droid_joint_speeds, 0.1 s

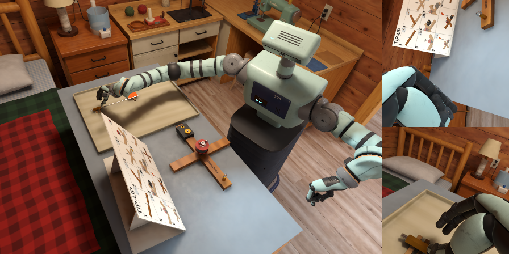R joints 55 64 -22 67 50 -109 146, 617 -613 64, 42 -24 -87, -25 -96 14, 22, tips 12 22 105, 20 56 105, 5 57 105. L joints 26 90 17 115 123 -90 5, 469 367 203, 26 22 -94, -64 77 0, 0, tips 18 -37 68, 15 -40 105, 5 -37 63. Torso joints 178. Base. Camera 1023 298 913, -52 -43 -74, -69 72 7

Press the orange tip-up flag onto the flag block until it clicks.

[0.03, -0.03, -0.04, -0.09, -0.06, 0.10, -0.04, 0.73, 0.000, 0.000, 0.000, 0.000, 0.000, 0.000, 0.000, 0.000, 0.000, 0.00, 0.00, 0.00, 0.00, 0.00, 0.00, 0.00, 1.00, 0.000, 0.000, 0.000, 0.000, 0.000, 0.000, 0.000, 0.000, 0.000, 0.000, 0.000, 0.000, 0.00]
